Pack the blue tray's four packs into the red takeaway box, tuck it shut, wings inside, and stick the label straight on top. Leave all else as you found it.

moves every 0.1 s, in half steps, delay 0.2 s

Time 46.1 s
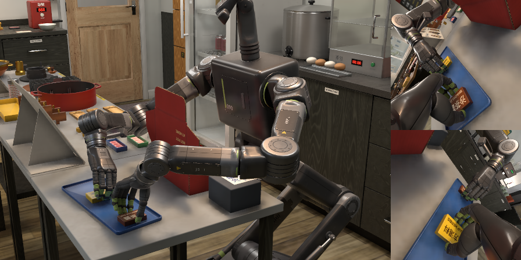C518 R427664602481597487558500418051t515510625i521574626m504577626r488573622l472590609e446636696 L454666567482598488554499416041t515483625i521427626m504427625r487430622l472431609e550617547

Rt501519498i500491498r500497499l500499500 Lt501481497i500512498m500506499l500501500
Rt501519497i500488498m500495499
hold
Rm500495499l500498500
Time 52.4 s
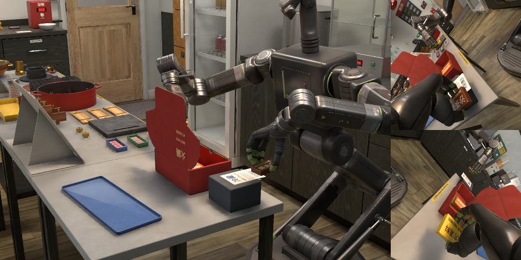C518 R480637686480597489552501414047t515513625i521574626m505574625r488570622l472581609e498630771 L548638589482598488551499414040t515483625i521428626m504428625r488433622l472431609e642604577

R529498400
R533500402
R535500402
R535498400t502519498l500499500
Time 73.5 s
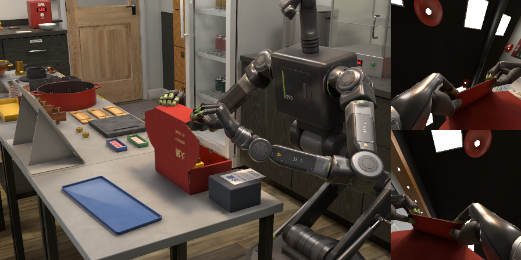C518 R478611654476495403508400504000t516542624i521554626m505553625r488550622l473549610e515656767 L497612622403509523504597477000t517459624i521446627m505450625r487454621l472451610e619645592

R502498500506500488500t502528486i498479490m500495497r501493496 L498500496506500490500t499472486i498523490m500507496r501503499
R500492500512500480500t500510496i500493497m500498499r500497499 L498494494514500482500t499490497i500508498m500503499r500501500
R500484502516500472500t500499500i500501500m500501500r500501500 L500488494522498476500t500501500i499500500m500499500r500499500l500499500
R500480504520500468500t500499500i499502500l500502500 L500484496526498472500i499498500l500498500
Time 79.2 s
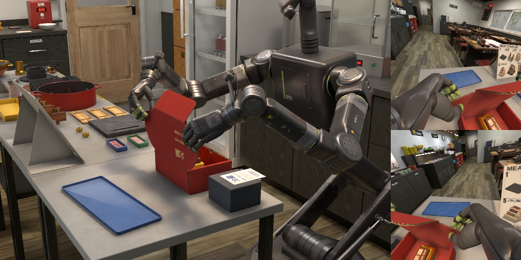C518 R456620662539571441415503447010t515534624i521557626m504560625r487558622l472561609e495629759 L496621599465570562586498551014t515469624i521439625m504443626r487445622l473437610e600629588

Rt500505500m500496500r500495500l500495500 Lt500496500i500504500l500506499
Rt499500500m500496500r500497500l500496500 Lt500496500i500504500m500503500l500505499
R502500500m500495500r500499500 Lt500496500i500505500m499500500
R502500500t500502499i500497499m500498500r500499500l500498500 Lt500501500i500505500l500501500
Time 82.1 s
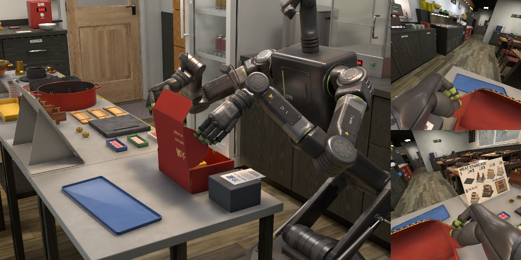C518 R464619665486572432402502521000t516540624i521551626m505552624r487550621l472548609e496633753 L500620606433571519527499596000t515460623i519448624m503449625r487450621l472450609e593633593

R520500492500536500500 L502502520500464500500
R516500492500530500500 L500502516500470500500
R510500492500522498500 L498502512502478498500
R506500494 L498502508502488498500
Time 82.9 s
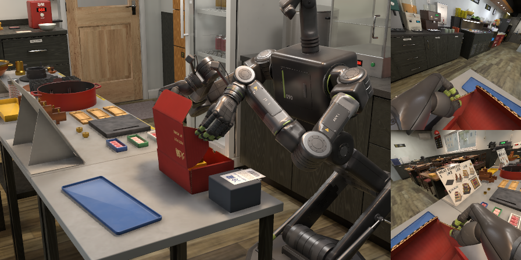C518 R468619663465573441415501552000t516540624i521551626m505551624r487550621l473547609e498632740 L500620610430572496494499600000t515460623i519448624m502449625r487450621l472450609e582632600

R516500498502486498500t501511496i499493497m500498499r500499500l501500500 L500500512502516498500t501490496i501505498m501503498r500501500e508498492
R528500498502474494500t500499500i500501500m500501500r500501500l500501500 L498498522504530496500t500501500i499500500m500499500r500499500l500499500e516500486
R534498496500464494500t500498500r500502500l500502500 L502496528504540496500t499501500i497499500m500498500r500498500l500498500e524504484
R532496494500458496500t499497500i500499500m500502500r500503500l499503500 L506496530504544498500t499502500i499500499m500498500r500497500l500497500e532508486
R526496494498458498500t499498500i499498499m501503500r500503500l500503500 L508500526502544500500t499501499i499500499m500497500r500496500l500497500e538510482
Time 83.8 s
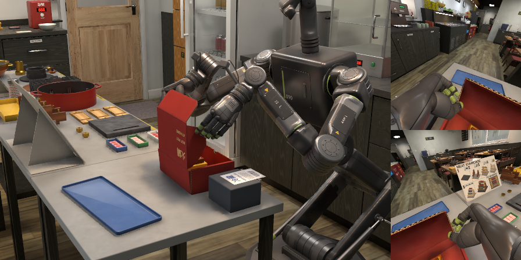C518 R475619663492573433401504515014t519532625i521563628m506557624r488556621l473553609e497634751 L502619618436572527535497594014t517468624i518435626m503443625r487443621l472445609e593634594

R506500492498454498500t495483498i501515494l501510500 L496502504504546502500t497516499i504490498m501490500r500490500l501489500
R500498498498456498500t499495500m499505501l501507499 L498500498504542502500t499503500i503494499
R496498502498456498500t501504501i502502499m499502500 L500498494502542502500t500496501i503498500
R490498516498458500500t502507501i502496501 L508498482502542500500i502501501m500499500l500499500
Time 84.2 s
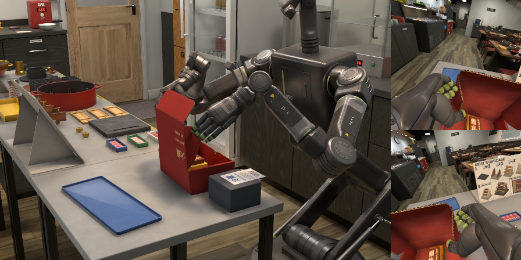C518 R477619661514573433401505486053t514512623i520586621m505574625r488574622l472574610e498634758 L502620619447571546562495578050t514488623i520419623m504426625r487426622l472424609e599634591

R482498530498458500500t501505501i502493502l500501500 L516500468502542500500i502503501
R468498536498460498500i501491503 L517500454502542502500i501503501
R454500535498460498500i501490503 L513502442502540502500i500502501
R438500529496462500500i500491502 L499502432502538502500i500501501
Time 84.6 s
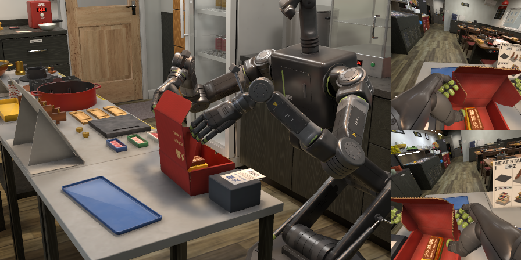C518 R474619665533572439410506457047t515518624i521584622m504575625r488575622l472577609e498633766 L504620615463571560582495557044t514482625i523421624m504425625r487424621l472423609e604633588

R428500519496462500500i499495501 L485500428502538502500i499501501
R434500495498466500500i499499501 L465500446500534502500i499502501
R450500471498474500500 L452500469500526502500i499502500
R482500460500486500500 L456500505500516500500i499502500
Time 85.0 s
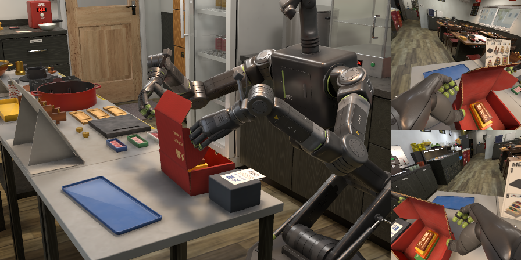C518 R461620670550570449425506434042t515518625i521575625m504575625r488575622l472578609e495628762 L503621601480569570595495532043t514482625i522423625m504425625r487424621l472422609e599628588

R512498462 L468500528
R532496464500500502500 L481498542
R536496466 L485496544t501499500
R536500468 L487496544
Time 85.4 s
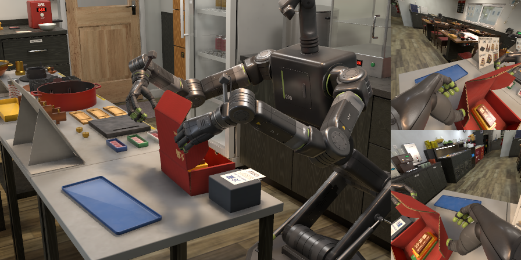C518 R458620662555570454431506428042t515518625i521575626m504575625r488575622l472578609e494626753 L495621602487569572597495522042t514482625i521425626m504425625r487424621l472422609e590625591

R530502472 L488496540
R518500484 L494496526
R510498494 L500498512
Lt502499499
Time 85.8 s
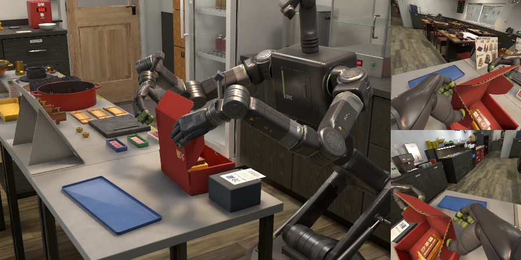C518 R465620656554570454431505428043t514517625i521575626m504575625r488575622l472578609e495628751 L492621610487569571597495523042t514482625i521425626m504425625r487424621l472422609e589626593

Rt502502499 Lt503499499
hold
R510498502498504504500t503502499 L504498500498502504500
R528498502494510510500t503502500 L512496494494510512500
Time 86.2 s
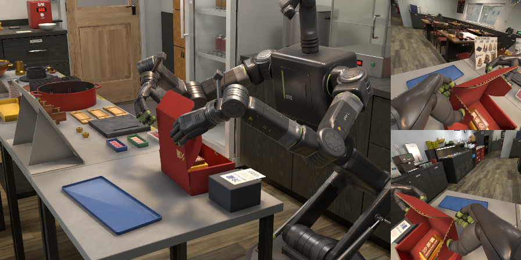C518 R465620655554570454431505428043t514518624i521575626m504575625r488575622l472578609e495628751 L492621611487569571597495523042t515481624i521424626m504425625r487424621l472422609e589627593

R548502509490514520500 L526498498488512520500
R560504519484508528500 L544504511484508528500
R564512527482502534500 L560514525482502534500t501499500i500501499
R562522531480500536500e535546572 L566522529482500536500t501499501i500502499
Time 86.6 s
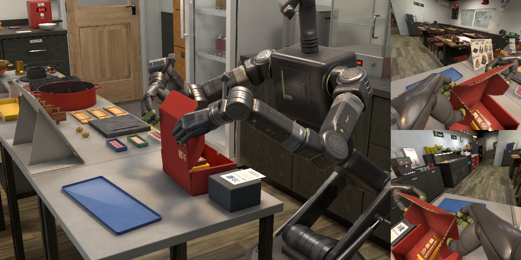C518 R472621657541573446427492433041t515519624i521576626m504575625r488575622l472578609e498634759 L497621611482572567598509516042t516482624i521424626m504425625r487424621l472422609e594631592

R560532531482500534500 L562530529482500536500
R556540529482500532500 L556538529484502534500t499498500i500502500r500504500l500504500
R550542527484498530500t501499500 L550544527486502530500t499493499i500504500m500501500r500505500l500505500
R544546525486498526500t501499501 L544550523488500524500t500491499i500505500m500502500
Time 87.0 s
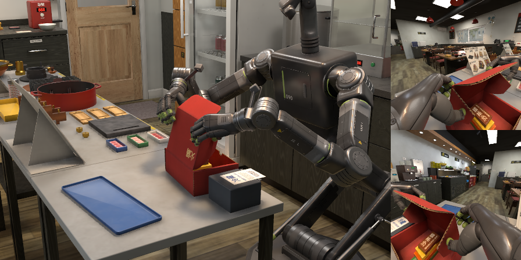C518 R484627663522574436432465436041t516520624i521576626m504575625r488575622l472578609e506644774 L508627616463573558592536513042t516481624i521424625m504425625r487425621l472423609e613644592

R538548522490500520500i500498499 L538552520490500520500t501494499
R530550520492500514500 L532554514492500516500t502497500m500502500l500502500
R518540516496500510500i500498499 L524546508494500510500t502499500i499502500
R508522508498500506500t499500500 L512528504t502501500i499500500r501500500
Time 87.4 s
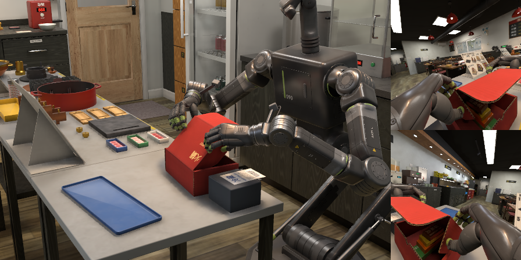C518 R492636667511571431439450439042t516519625i521575625m504576625r488575622l472578609e517651784 L516637619451570552585551510035t514477624i521427625m504426625r487428621l472428609e628653598

Lt502500500m500502500l500502500
Ri500501500 Lt501500500i501500500r500501500
Lr499500500
R502488500502500494500t499495499i500506500m500504500r500505500l500505500 L504494494504502494500t501501500i500499500m500501500r499499500l500499500
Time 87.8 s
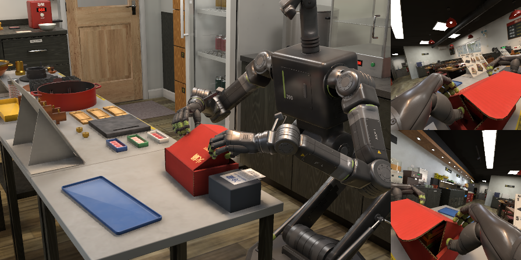C518 R493639668509571430440448439041t516519625i521574625m504576625r488575622l472578609e519653786 L518640620450570551584554509037t514478624i521427625m504425625r488427621l472430609e631654599

R506466500508502484500m500505500r500506500 L510474480508504486500t501506500i500494500m500497500r500495500l500493501
R494448500512502476500i500504501 L508452464512502478500t501512501i500489501m500491500r500489500l500484501
R466442502516500472500t500498500 L497436456516498472500t500513500i500488500m500489499r500488500l500483500
R434450505520494468500 L487428456518492468500t500510500m500492500
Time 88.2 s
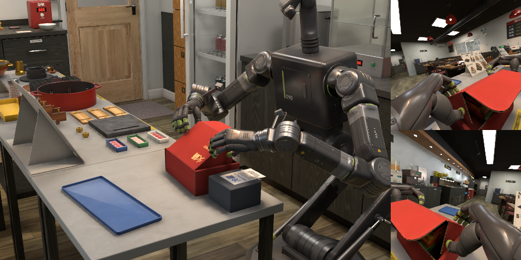C518 R493634668516572433435456438051t515514624i521580625m504580625r488580622l472582609e515650783 L519635616457571555588546510047t515483624i521422625m504421626r487421622l472422611e629650595

R416460505522486470500 L489426456518486470500m500496500l501496499
R414484493518478470500 L496430472510484470500
R426518465512474472500 L500442504496488470500
R439548441508472474500 L500452532484492468500
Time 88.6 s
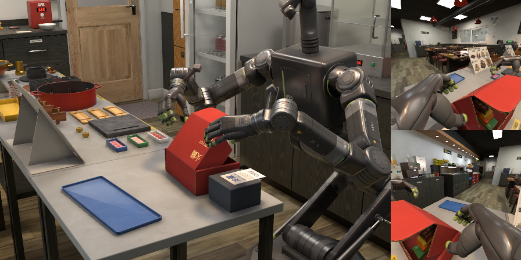C518 R478627668538575446434480427052t515513624i521580626m504581625r488581622l472582609e502638774 L517621608468573560595524521065t515493624i521414625m504413625r487413622l472411609e619637587

R447562429508474476500 L501458546480494468500
R453562431506476478500 L501462548480494468500
R463552438506480482500 L497464550478496468500
R473536454504486486500 L491468552478496466500
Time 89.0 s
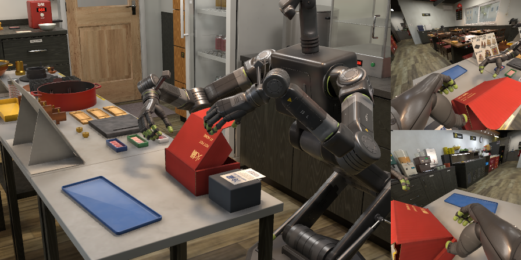C518 R467638655561568459448496415052t515513624i521580626m504581625r488581622l472582609e498635752 L518613615483586549597504525065t515493624i521414625m504413625r487413622l473411609e607624583

R486518476502494494500 L483476558478496464500
L477488564480496464500e410430529
L473498572480496466500e418424533
L471506576478496466500e424416537
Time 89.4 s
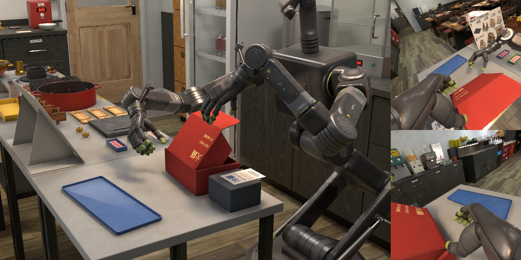C518 R463643649568565465454500411052t515513624i521580626m504581625r488581622l472582609e497631740 L515609626505594535595485528065t515493624i521414625m504413625r487413622l473411609e589610587

L469514574478496466500e427416547
R502498500500500500500 L469514566480496468500e433420553
L477510552484496474500e449432549
L486506534488498482500e466452536
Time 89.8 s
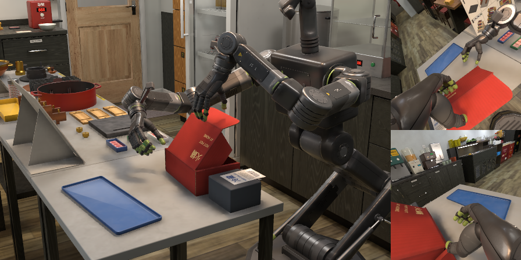C518 R463643649567565465454500411052t515513624i521580626m504581625r488581622l472582609e497631741 L509611640527594521588467535065t515493624i521414625m504413625r487413622l473411609e575593596

L494498514
L500498504
hold
hold
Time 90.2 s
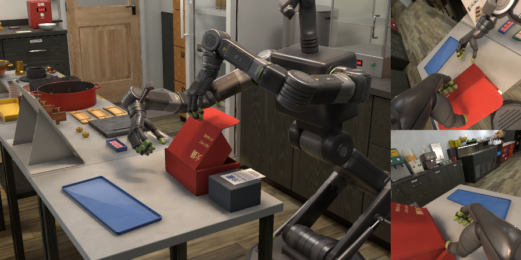C518 R463643649567565465454500411052t515513624i521580626m504581625r488581622l472582609e497631741 L508612644534593516585462538065t515493624i521414625m504413625r487413622l473411609e570587601

hold
hold
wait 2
R516506480t500505500i500496500m500496500r500496500l500496500
R527516458500498500500t500510500i500490500m500491500r500490500l500490500 L504502500500498500500
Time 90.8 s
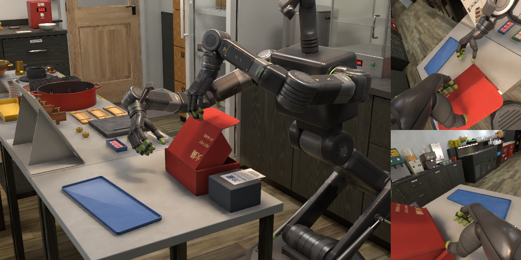C518 R463643649567565465454500411052t515513624i521580626m504581625r488581622l472582609e497631741 L508612644534593516585463538065t515493624i521414625m504413625r487413622l473411609e570587601

R539524446500496500500t500512500i500488500m500488500r500488500l500488500 L506520502500496500500e506500494
R539522448500496500500t500511500i500487500m500488500r500487500l500488500 L510536506498494504500e516498486
R537522454t500510500i500486500m500488500r500487500l500488500 L514538508494496512500e518506482
R533518458500498500500t500510500i500491500m500488500r500488500l500489500 L518528510490498520500e520510480
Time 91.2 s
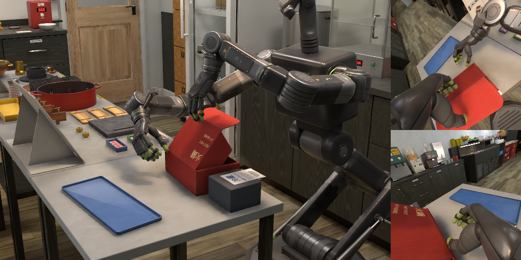C518 R469648639568565466456500410029t515525624i521568626m504569625r488568622l472570609e499633735 L508616645533593516584463540065t515493624i521414625m504413625r487413622l473411609e572587600

R530520468t500510500i500493499m500495500r500494499l501495500 L518526510486498526500
R526516478t500503500m500495500r500497499l501497500 L516522508486500528500t500499500
R524514486t500503500 L512520506486500528500
R522512488t501504498i500496499m500497499 L508516504486500528500
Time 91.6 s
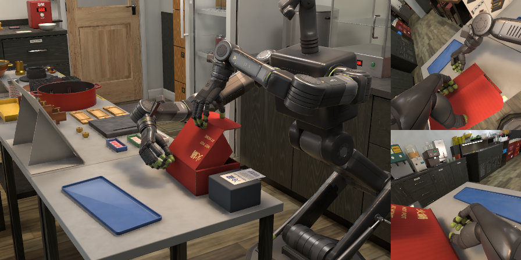C518 R475652632569565467456501410008t515535624i521557625m504559625r488558621l473560609e502635730 L511622646516598509588482543066t515494624i521414625m504413625r487413622l473411609e576589595

R514506492t500502500i500499500m500499500 L500514502486500528500
Rt500504499i500499500m500499500 L494514498486500526500
Rt501508498i499497499m500497499 L490518494488500522500t501497500
Rt500498501i500501501m500501500 L488524492490500518500
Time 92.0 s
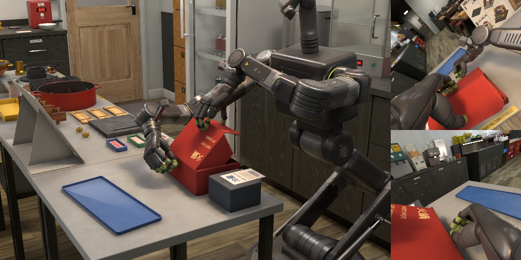C518 R478654630569565467456500410002t515539624i521555625m504556625r487557621l473559609e503637730 L510626646497600499590503544067t514496624i521414625m504413625r487413622l473411609e578591593

Ri500502501m500501500 L490530494492500516500t501495501
Rt500492503 L490534494492500514500t501494501
Rt500492502 L488534494e502516498
Rt500491502 L486530492t501493500
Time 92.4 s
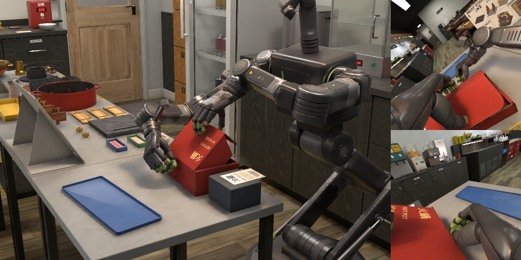C518 R478654630569565467456500410000t515542623i521556626m504556625r487557621l473559609e503637730 L507632645485599494589516543067t515496624i521414625m504413625r487413622l473411609e579595592

Rt500491502 L490530496498498502500
Rt501490502 L500534500498500506500t500494500
Rt501490503 L510534504496500508500
Rt501489503 L516532504496500506500
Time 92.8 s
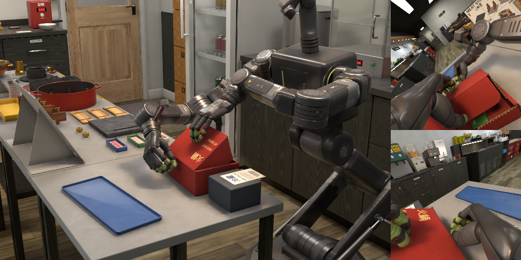C518 R477654630569565467456500410001t515541623i521557626m504556625r487557621l473559609e503637730 L506638644483598492588519543065t515493624i521413625m504413625r487413622l473411609e579598592

L514524504m500501500
Rt501489502 Lt500494500m500503500
hold
Rt501488502 Lt500494500i500503500m500501500r500504500l500503500
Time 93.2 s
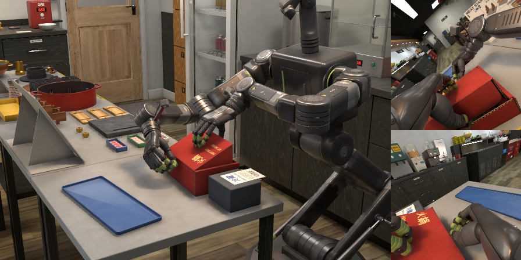C518 R477654630569565467456500410002t515539624i521557626m504556625r487557621l473559609e503637730 L507642645479597490588523542068t515494624i521412625m504411625r487413622l473411609e580601592

Rt501488503 L504504500t500495500l500504500
L508504502t500498500i500501500r500501500l499500500
Rt501488503 L512504504502498494500t500501500i500499500m500499500r500497500l500498500
L514506506i500498500m500498500r500496500l501498500
Rt500492501 L516510506t501500500i500498500m500498500r500496500l501497499
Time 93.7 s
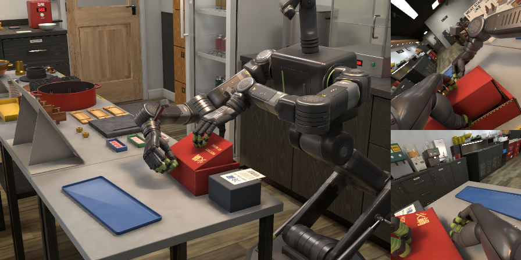C518 R477654630569565467456500410006t515536625i521557626m504556625r487557621l473559609e503637730 L508642645479597490588523542069t515496624i521412625m504410625r487415622l472413609e580601592

L516520508498500504500t501500500i500498500m500499500r500497500l500496499
Rt500495501 L516530508496500508500t501504500i499494500m500496500r500493500l499493498
Rt500497501 L512534506496498508500t500508501i499492501m499492501r500489500l499492497e500520502
Rt500498500 L508534502496498508500t500508500i499492500m499491500r500491500l500494497e500516502
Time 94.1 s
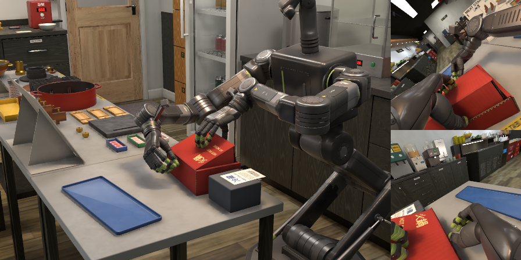C518 R478654630569565467456500410010t515532625i521557626m504556625r487557621l473559609e503637730 L511644646477597490587525542076t515498624i522408625m504406625r487410622l473408608e580604592

Rt499499500 L506532502496500506500t500504500i500494500m499494501r500496500l500495498
Rt499500500 L508532502496500504500
Rt499500500 Li500499500
Rt500501500 L502510500i500501501m500502501
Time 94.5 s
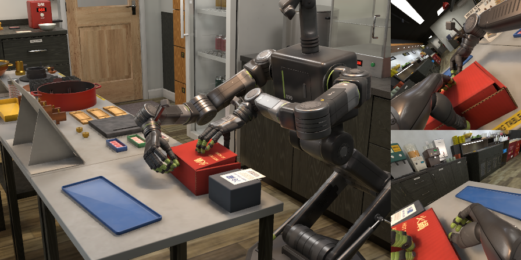C518 R478654630569565467456500410008t515533625i521557626m504556625r487557621l473559609e503637730 L512650647471595487585532541094t515506625i521397625m503396625r487400622l473403606e580607592

Rt500502500 Li500502501
Rt500503499 Li500503501m500504501
R500496500t500503499 L502502500i500503500m501505500
R488486498 L504490500i500504500
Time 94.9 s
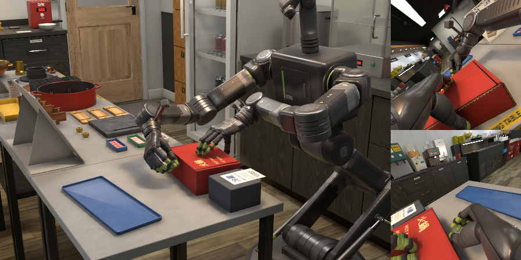C518 R478654630569565467456500410007t515534625i521557626m504556625r487557621l473559609e503637730 L512652647470594486585533541095t515506625i521397625m504395625r487400622l472401605e580608593

R478472496 L506472502i500504500m501506500
R470444508 L504450502
R470428522502502502500 L502438500500500500500m500502500
R476434528506508510500 L500442500i500499500m499500500e500464496
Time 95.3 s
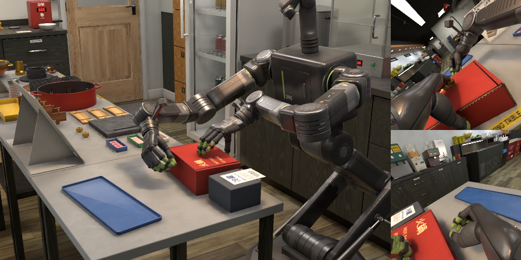C518 R475651630569565467456500410005t515537624i521557626m504556625r487557621l473559609e501632728 L513648647471595486585532541090t515506625i521402625m505401625r487400622l472401605e580605592

R486456524512516518500 L500456498
R488472522516520522500 L500474498
R486474522518522524500
R484476522518522524500
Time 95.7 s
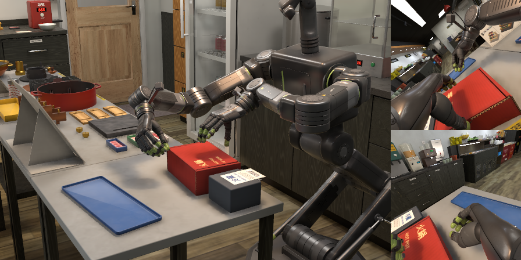C518 R470639635561572466450502414005t515537624i521557626m504556625r487557621l473559609e497628734 L512638647471595486585532541090t515506625i521401625m504401625r487400622l472401605e580600592

R486478522518522524500
R486482520518522524500
R486482518518522524500
R486484516520522524500
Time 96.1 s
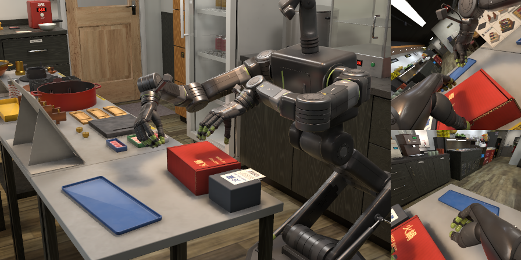C518 R466635640542585468436503423005t515537624i521557626m504556625r487557621l473559609e494624740 L512638647471595486585532541090t515506625i521401625m504401625r487400622l472401605e580600592

R484482516520522524500
R484482516518522524500e492468500
R482480518518522524500
R484480520518522524500
